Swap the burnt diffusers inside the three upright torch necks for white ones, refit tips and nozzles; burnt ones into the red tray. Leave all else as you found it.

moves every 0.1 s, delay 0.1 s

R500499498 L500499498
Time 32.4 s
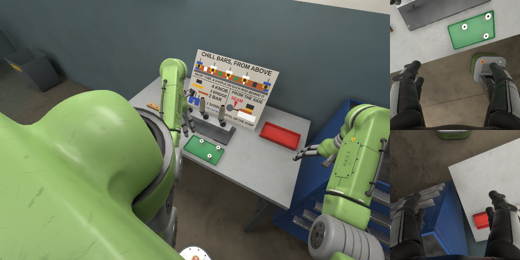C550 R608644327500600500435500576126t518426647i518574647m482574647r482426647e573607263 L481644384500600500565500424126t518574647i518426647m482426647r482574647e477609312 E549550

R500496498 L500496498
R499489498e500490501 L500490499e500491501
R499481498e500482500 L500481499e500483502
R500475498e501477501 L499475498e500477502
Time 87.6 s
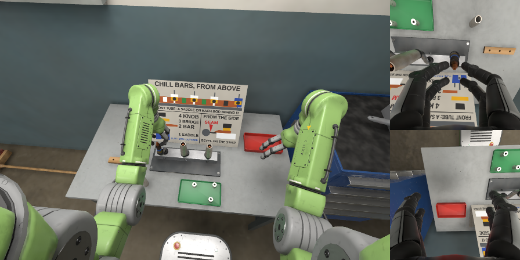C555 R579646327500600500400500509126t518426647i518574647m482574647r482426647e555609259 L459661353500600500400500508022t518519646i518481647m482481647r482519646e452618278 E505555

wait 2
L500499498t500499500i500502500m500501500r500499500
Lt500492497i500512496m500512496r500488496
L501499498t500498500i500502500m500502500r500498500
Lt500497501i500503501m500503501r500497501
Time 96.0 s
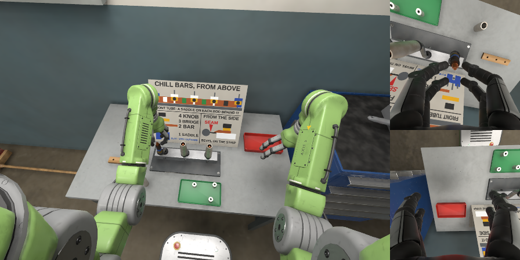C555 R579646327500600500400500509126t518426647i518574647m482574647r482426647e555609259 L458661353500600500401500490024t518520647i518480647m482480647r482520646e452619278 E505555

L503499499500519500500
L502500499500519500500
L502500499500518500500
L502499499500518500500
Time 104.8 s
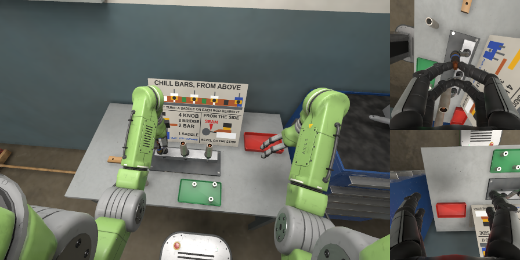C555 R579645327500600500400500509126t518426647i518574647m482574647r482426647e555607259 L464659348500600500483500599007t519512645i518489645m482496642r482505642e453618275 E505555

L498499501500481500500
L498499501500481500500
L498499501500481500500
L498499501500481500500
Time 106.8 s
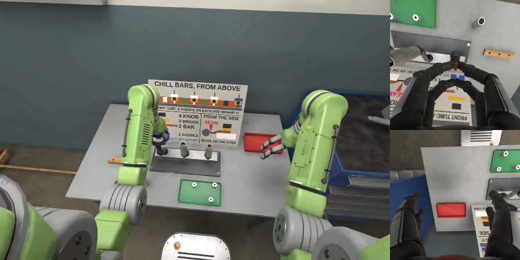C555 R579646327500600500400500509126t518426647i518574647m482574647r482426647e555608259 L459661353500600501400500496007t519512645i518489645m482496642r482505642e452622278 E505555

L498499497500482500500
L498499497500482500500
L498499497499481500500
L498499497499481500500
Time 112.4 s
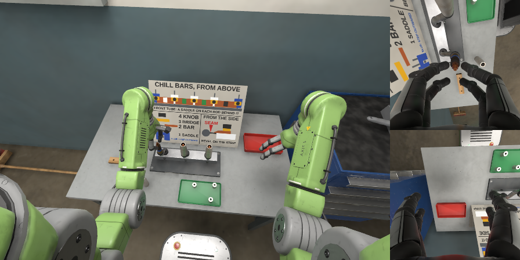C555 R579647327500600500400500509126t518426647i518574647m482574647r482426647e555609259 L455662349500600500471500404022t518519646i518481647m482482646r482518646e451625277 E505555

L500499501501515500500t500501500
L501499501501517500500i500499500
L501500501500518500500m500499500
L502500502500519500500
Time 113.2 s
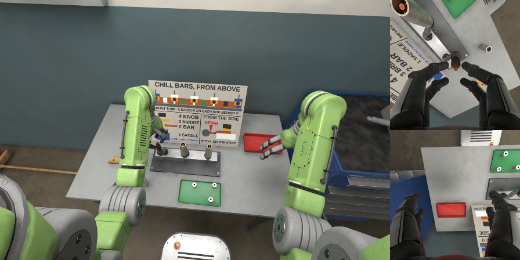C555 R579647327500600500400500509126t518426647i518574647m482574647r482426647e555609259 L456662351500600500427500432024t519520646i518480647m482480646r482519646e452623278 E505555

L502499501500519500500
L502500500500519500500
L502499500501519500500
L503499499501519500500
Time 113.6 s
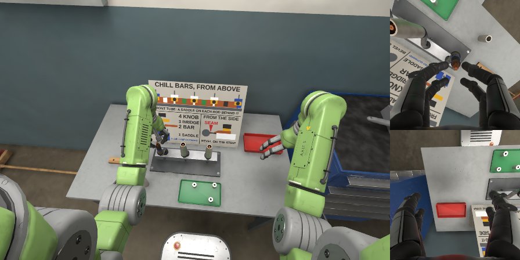C555 R579647327500600500400500509126t518426647i518574647m482574647r482426647e555609259 L457662352500600500410500456024t519520646i518480647m482480646r482519646e452622278 E505555

L503500499500519500500
L503500499500518500500
L503499500500518500500
L503499499500519500500
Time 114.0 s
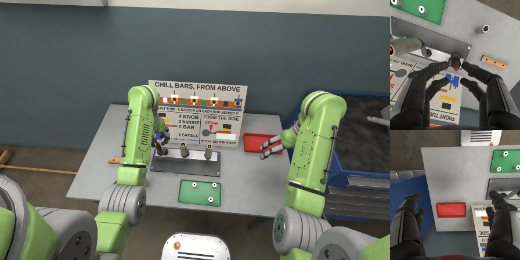C555 R579647327500600500400500509126t518426647i518574647m482574647r482426647e555609259 L459662352500600500402500483024t519520646i518480647m482480646r482519646e452621278 E505555

L502499499500519500500
L502500499500519500500
L503500499500519500500
L503499499500519500500
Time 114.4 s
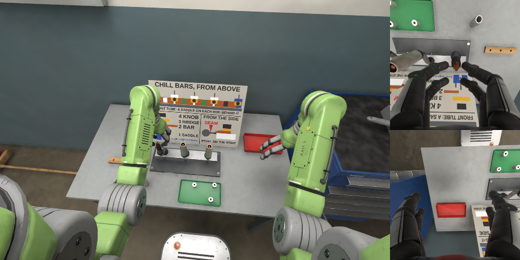C555 R579647327500600500400500509126t518426647i518574647m482574647r482426647e555609259 L460662352500600500401500512024t519520646i518480647m482480646r482519646e453620278 E505555

L502499499500519500500
L502500498500518500500
L502499498500518500500
L502499498500519500500
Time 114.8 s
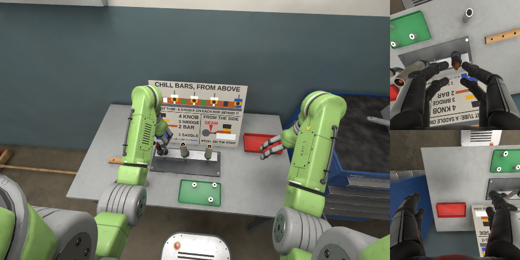C555 R579647327500600500400500509126t518426647i518574647m482574647r482426647e555609259 L461662352500600500408500539024t519520646i518480647m482480646r482519646e453618278 E505555

L503500497500519499500
L503500497500519499500
L502499497501519500500
L501499497501519500500
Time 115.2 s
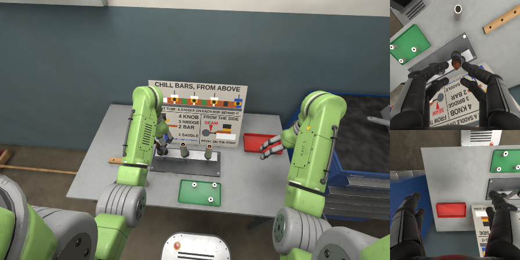C555 R579647327500600500400500509126t518426647i518574647m482574647r482426647e555609259 L462662351500600500424501565024t519520646i518480647m482480646r482519646e453617277 E505555

L501499497500519500500
L501500496500518500500
L502499497500518500500
L502500497500519500500
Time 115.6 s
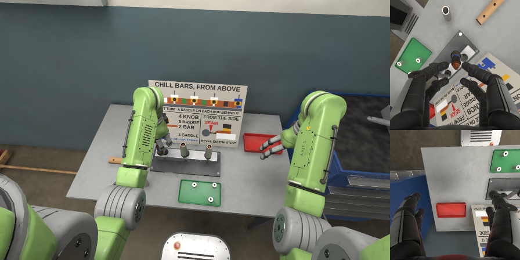C555 R579647327500600500400500509126t518426647i518574647m482574647r482426647e555609259 L463662350500600500445500584024t519520646i518480647m482480646r482519646e453616275 E505555

L501500496500519500500
L500499496500519500500
L500499496500519500500
L500499496500519500500
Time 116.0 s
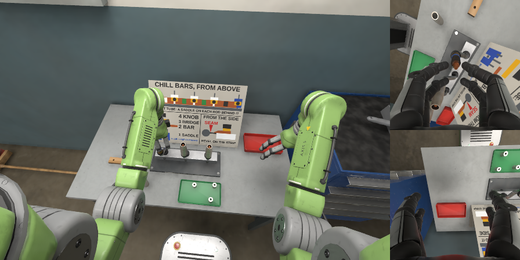C555 R579647327500600500400500509126t518426647i518574647m482574647r482426647e555609259 L464662349500600500472500596024t519520646i518480647m482480646r482519646e453615274 E505555

L500500496500518500500
L500499497500518500500
L500499496500519500500
L500499495500519500500
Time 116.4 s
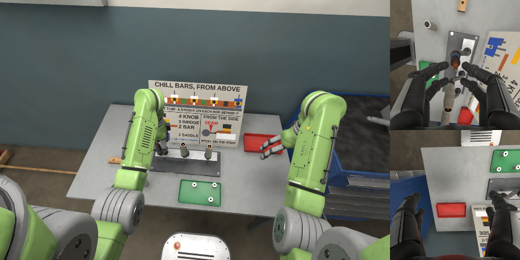C555 R579647327500600500400500509126t518426647i518574647m482574647r482426647e555609259 L464662348500600499500501600024t519520646i518480647m482480646r482519646e453614273 E505555

L500499496500519500500
L499499496500519500500
L499500496500519500500
L499500496500519500500e500505498
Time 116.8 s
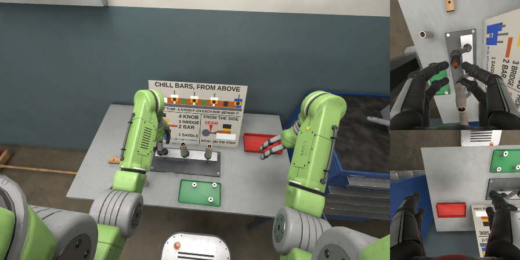C555 R579647327500600500400500509126t518426647i518574647m482574647r482426647e555609259 L464662346500600499529501596024t519520646i518480647m482480646r482519646e453612272 E505555

L498499497501519500500e500506499
L498499497500519500500
L498499497500519500500
Re500499501 L498500496500518500500e499502498
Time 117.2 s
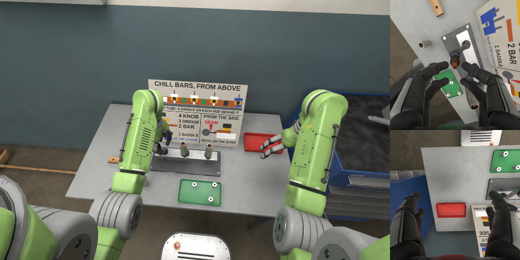C555 R579646327500600500400500509126t518426647i518574647m482574647r482426647e555609259 L463660345500600500555500583024t519520646i518480647m482480646r482519646e453612271 E505555

L498500496500518500500e499503498
L498500496500519500500e499500498
L497500497500519500500e499500499
Re500499501 L497500497500519500500e499503499
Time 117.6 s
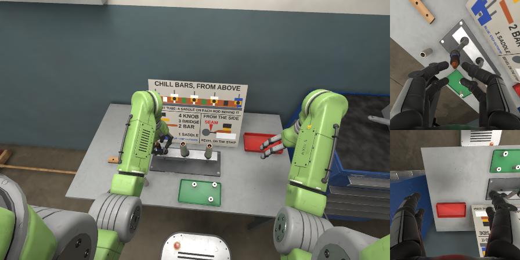C555 R579646327500600500400500509126t518426647i518574647m482574647r482426647e555608259 L462661344500600500577500564024t519520646i518480647m482480646r482519646e452612269 E505555

L497500497500519500500
L497499497500519500500
L497499498500519500500
L498500498500518500500
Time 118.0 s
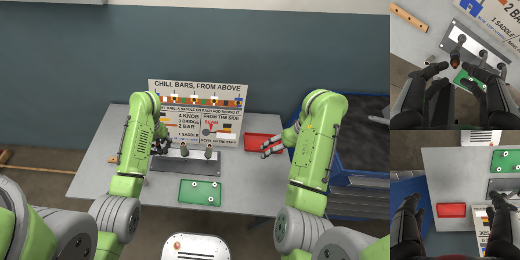C555 R579646327500600500400500509126t518426647i518574647m482574647r482426647e555608259 L461660343500600500592500539024t519520646i518480647m482480646r482519646e452612268 E505555

L498500498500516500500
L498498499500514500500
L498499499500511500500
L498499498500508500500
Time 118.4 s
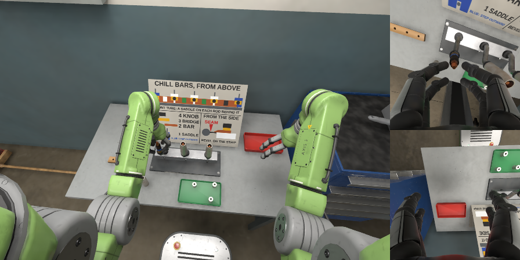C555 R579646327500600500400500509126t518426647i518574647m482574647r482426647e555608259 L460660343500600500599500517024t519520646i518480647m482480646r482519646e452611268 E505555

hold
L499499499500501500500
hold
hold
L499501500
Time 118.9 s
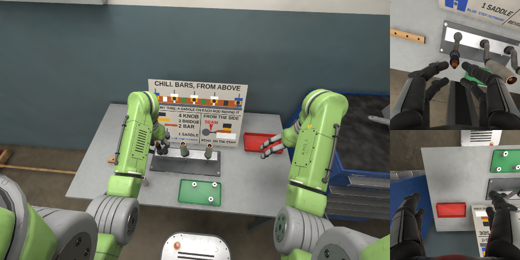C555 R579646327500600500400500509126t518426647i518574647m482574647r482426647e555608259 L459660343500600499599500511024t519520646i518480647m482480646r482519646e452610268 E505555

L499502501t500498500i500503500m500502500r500498500
Lt500497499i500505498m500504499r500496499
L499501500t500486495i500521492m500520492r500480492
Lt500497501i500503501m500503501r500497501
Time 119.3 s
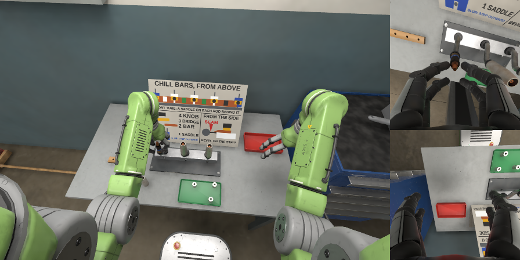C555 R579646327500600500400500509126t518426647i518574647m482574647r482426647e555608259 L459661344500600499599500512017t519517646i518484645m482483646r482516646e452610268 E505555

Lt500502502i500495502m500500502r500500502
Lt500505502m500497504r500503504
Lm500502501r500498501
L500499499t500502500m500504500r500496500
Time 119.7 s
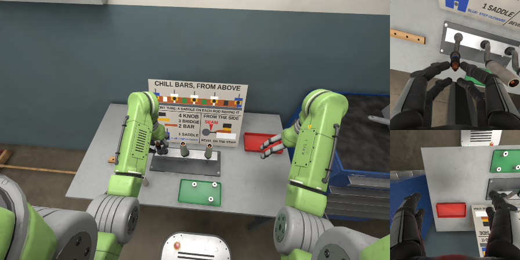C555 R579646327500600500400500509126t518426647i518574647m482574647r482426647e555608259 L459661344500600499599500512019t519517647i518483646m482488647r482512646e452610268 E505555

Lm500505500r500495500
Lm500505500r500495500
Lm500505500r500496500
Lt500488496i500516494m500515493r500485493
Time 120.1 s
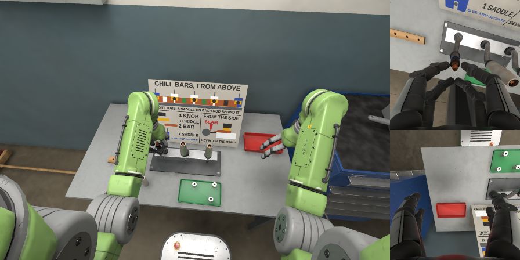C555 R579646327500600500400500509126t518426647i518574647m482574647r482426647e555608259 L459661344500600499599500512021t519518647i518482647m482493647r482507647e452610268 E505555

Lt500475488i500534482m500531479r500469479
Lt500498501i500502501m500502500r500498500
Lt500493498i500511496m500515493r500485493
L501499499500497500500t500481490i500528484m500532479r500468479
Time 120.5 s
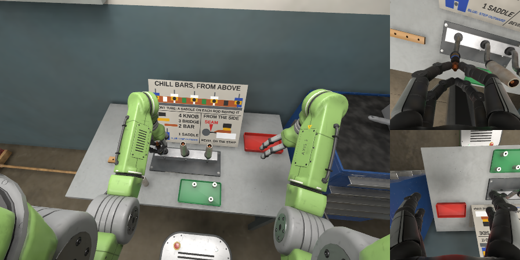C555 R579646327500600500400500509126t518426647i518574647m482574647r482426647e555608259 L459661344500600500599500512010t519513646i518487646m482494647r482506647e452610268 E505555

L501500499500494500500t500469480i500542469m500545462r500456462
L502500499500491500500m500544463
L502499499500489500500i500542470m500544463r500456463
L502499499500485500500t500473484i500540473m500542467r500458467
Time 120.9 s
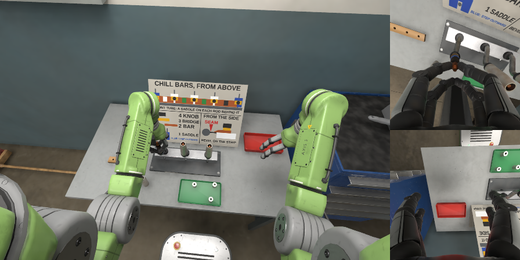C555 R579646327500600500400500509126t518426647i518574647m482574647r482426647e555608259 L460661344500600499598500522007t519511645i518488645m482496646r482504646e452611268 E505555

L503499499501482500500t500473483i500540472m500542465r500458465
L503499500501481500500t500477487i500534479m500537473r500463473
L503499500500481500500t500483492i500527486m500530481r500470481
L503499501500481500500t500482491i500529484m500532479r500468479
